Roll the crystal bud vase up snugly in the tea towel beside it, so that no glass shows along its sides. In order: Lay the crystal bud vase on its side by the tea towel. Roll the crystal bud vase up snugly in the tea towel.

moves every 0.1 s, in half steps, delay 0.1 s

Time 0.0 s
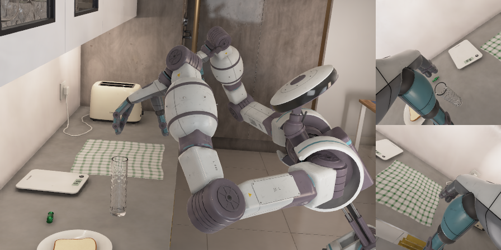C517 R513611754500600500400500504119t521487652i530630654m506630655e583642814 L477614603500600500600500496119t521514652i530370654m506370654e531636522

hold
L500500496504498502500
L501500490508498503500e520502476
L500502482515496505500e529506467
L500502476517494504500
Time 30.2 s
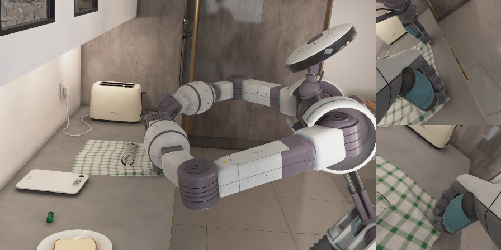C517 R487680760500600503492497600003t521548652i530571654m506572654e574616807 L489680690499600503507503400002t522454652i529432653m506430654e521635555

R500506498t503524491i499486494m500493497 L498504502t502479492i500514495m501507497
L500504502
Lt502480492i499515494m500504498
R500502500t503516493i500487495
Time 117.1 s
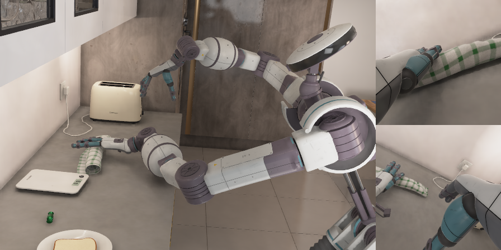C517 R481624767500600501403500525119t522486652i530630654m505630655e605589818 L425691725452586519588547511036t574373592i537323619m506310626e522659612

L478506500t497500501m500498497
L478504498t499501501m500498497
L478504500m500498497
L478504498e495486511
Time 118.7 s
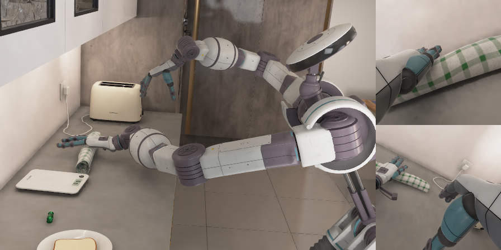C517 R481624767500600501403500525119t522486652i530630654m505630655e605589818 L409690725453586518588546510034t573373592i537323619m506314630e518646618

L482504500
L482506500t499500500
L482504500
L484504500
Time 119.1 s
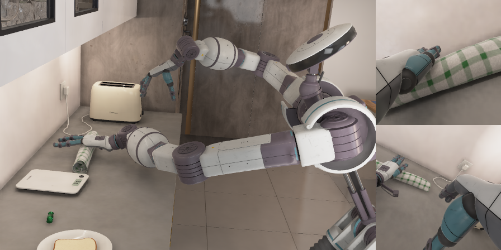C517 R481624767500600501403500525119t522486652i530630654m505630655e605589818 L406690724453586519588546511034t572372592i537323619m506314630e518645620

L484504502
L484504502
L486506501t501500500
L486504499t501500499
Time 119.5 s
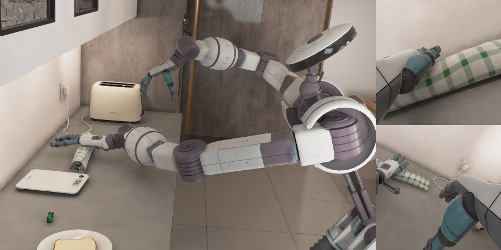C517 R481624767500600501403500525119t522486652i530630654m505630655e605589818 L403690724453586519588546511034t572372592i537323619m506314630e519644623

L488504501
L486506499t500499499
L488506499
L488506499
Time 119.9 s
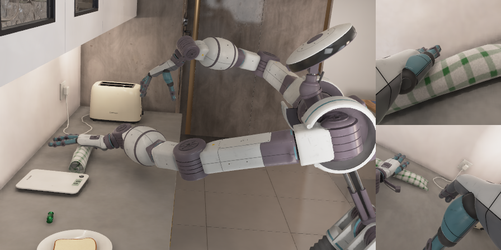C517 R481624767500600501403500525119t522486652i530630654m505630655e605589818 L401690725453586519588546510033t573372591i537323619m506314630e519644625

hold
Lt499500501
hold
L498506498
Lt497500501
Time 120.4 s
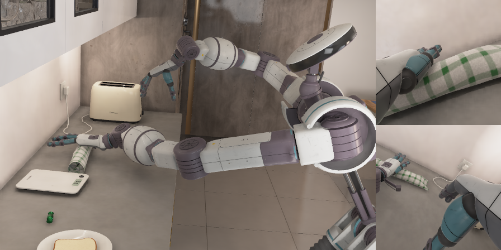C517 R481624767500600501403500525119t522486652i530630654m505630655e605589818 L400689725453586518588546511034t574372591i537323619m506314630e519643626

hold
hold
hold
hold
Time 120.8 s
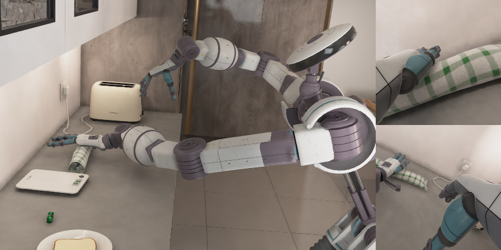C517 R481624767500600501403500525119t522486652i530630654m505630655e605589818 L400689724453586519588546511033t571372592i537323619m506314630e519643625

hold
Lt501500500
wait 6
Lt500500499
hold
hold
Lt499500500
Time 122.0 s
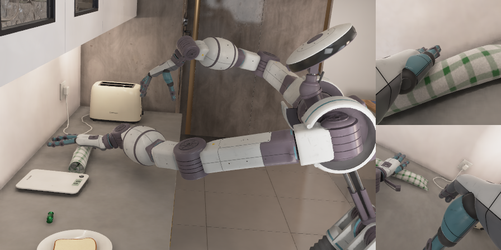C517 R481624767500600501403500525119t522486652i530630654m505630655e605589818 L400689724453586518588546511033t572372591i537323619m506314630e519643625

Lt498499500
Lt497499501
Lt497499501
Lt496499501
Lt496499500
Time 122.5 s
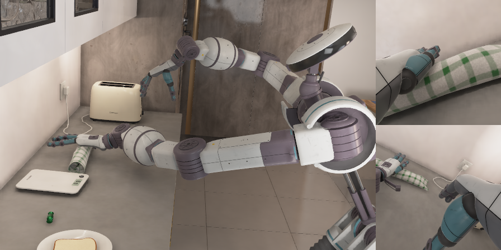C517 R481624767500600501403500525119t522486652i530630654m505630655e605589818 L400689724453586519588546511033t570371592i537323619m506314630e519643625

hold
Lt497499500
Lt500501500
Lt501500500
Lt501500500
Lt499500500
Lt499500500
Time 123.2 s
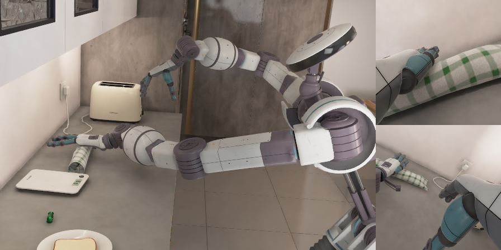C517 R481624767500600501403500525119t522486652i530630654m505630655e605589818 L400689724453586518588546511032t568371592i537323619m506314630e519643625

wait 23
L498504500
L498502500
L498500500
L498496500
L500492500
L500488500
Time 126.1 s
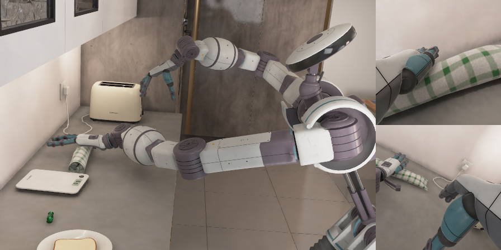C517 R481624767500600501403500525119t522486652i530630654m505630655e605589818 L400689724453586518588546511032t566370592i537323619m506314630e519643625

L500486500t503500500e496488498
L500484500t505501500e491480495
L502480500t504501500e489476491
L504476498t502501500e489472487
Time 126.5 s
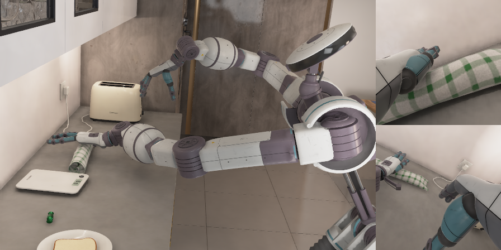C517 R480624767500600501403500525119t522486652i530630654m505630655e605589818 L400686724452586518588546511032t570371592i537323619m506314630e518641624

L506468497498502498500e488470483
L508466495e490476481
L512466497498504498500e492482479
L512462495498504498500
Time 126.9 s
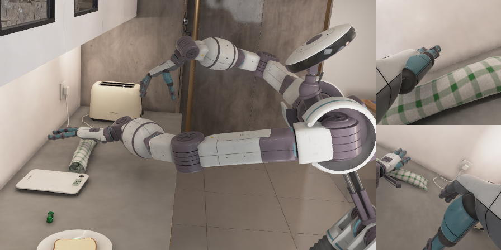C517 R480624767500600501403500525119t522486652i530630654m505630655e605589818 L401681724453586518588546509033t572372592i537323619m506314631e516636621

L517464490498504496500
L524466483497506494500e492496457
L530464475495508494500
L539462464495510494500
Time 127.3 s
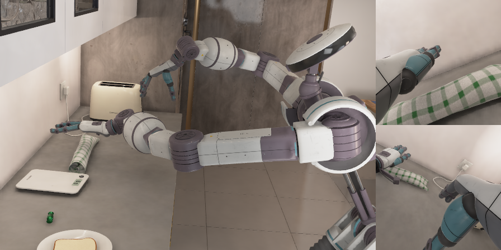C517 R480624767500600500403500525119t522486652i530630654m505630655e605589818 L405673722455588518589545506033t572372592i537323619m506314630e514633615

L544458455495512494500
L551460447493512493500
L554464442493514491500e497474410
L558464440493514491500e499470408
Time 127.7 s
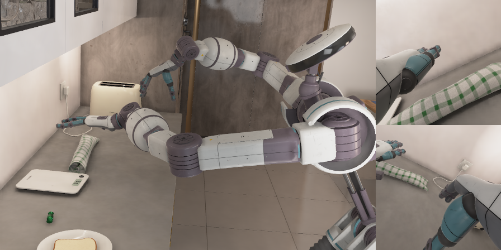C517 R480624767500600500403500525119t522486652i530630654m505630655e605589818 L414665713459590518591542497033t572372592i537323619m506314631e512631599

L558462438491514491500e503470409
L558468438491514491500e505474413
L554466438493514491500e510472417
L550472441493514491500e512474422
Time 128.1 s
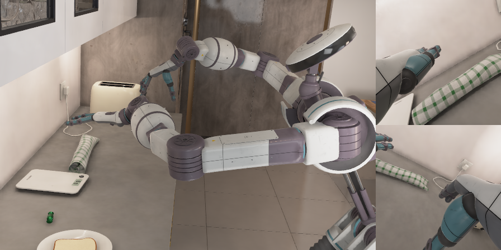C517 R480624767500600500403500525119t522486652i530630654m505630655e605589818 L426658701465592516592538486033t572372592i537323619m506314631e512626580

L546472441493512491500e513474428
L546480441493512491500e515478432
L544480441493512491500e517480432
L540476442495510492500e520476436
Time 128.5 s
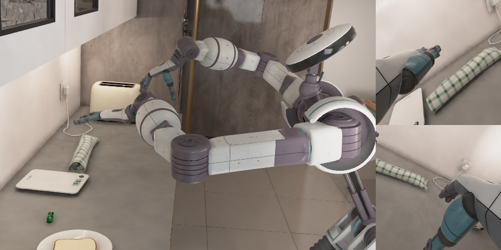C517 R481624767500600500403500525119t522486652i530630654m505630655e605589818 L436653688471594515592532476033t572372592i537323619m506314631e515621565

L538480442495510492500
L536480442495510492500
L534486442493510493500
L532486442495508494500
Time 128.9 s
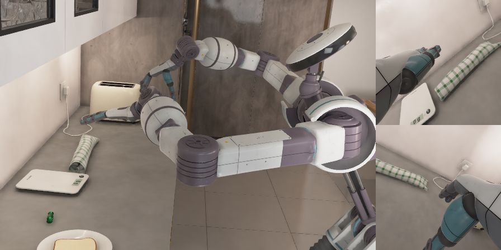C517 R481624767500600500403500525119t522486652i530630654m505630655e605588818 L444648676475596513591528468033t572372592i537323619m506314631e520617552

L533486444495508494500e526482443
L533490446495508494500e527480447
L531490449495508494500
L529494449495508494500
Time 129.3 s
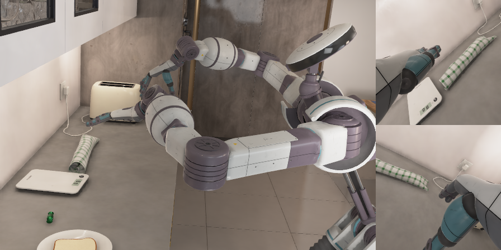C517 R480624767500600500403500525119t522486652i530630654m505630655e605588818 L451646665479597511589524462033t572372592i537323619m506314631e525614540

L525496451495506494500
L521496452497506494500
L521496454497506494500
L520496458498504496500
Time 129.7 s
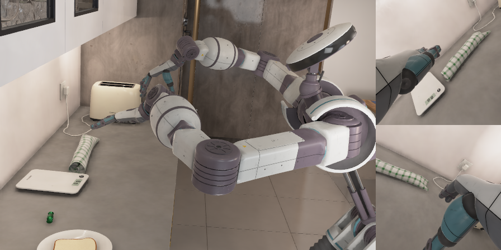C517 R480624767500600500403500525119t522486652i530630654m505630655e605588818 L457644655482598510588521457033t572372592i537323619m506314631e531613531

L521494468498504496500e519488470
L512496481e512488483
hold
hold
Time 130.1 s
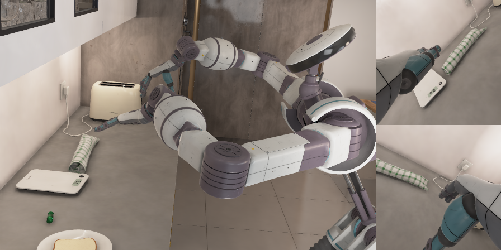C517 R481624767500600501403500525119t522486652i530630654m505630655e605589818 L461644648484598509587518454033t572372592i537323619m506314631e535612524

L500506500
hold
hold
hold
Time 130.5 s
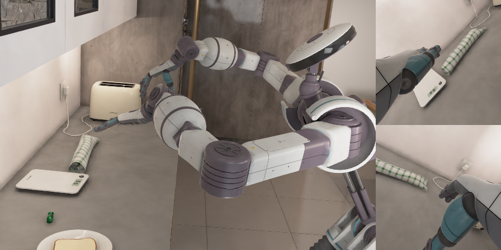C517 R480624767500600501403500525119t522486652i530630654m505630655e605588818 L461644648485598509587518454033t572372592i537323619m506314631e535611524

L500498498
hold
hold
hold
hold
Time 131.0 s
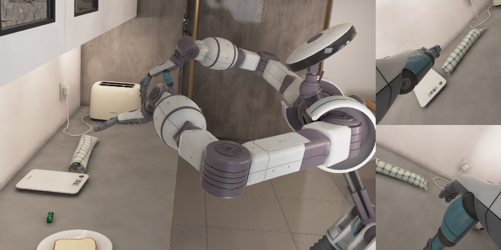C517 R480624767500600501403500525119t522486652i530630654m505630655e605588818 L461643647485598509587518454033t572372592i537323619m506314631e535611524

hold
hold
hold
hold
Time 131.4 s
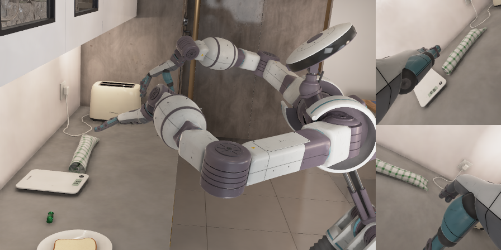C517 R480624767500600501403500525119t522486652i530630654m505630655e605588818 L461643647485598509587518454033t572372592i537323619m506314631e535611524

hold
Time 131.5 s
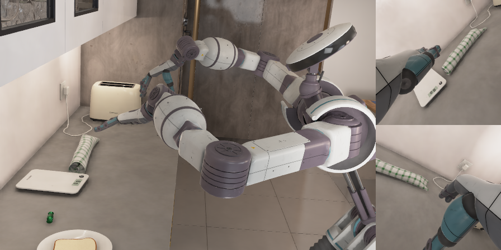C517 R480624767500600501403500525119t522486652i530630654m505630655e605588818 L461643647485598509587518454033t572372592i537323619m506314631e535611524

hold
hold
hold
hold
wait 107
done
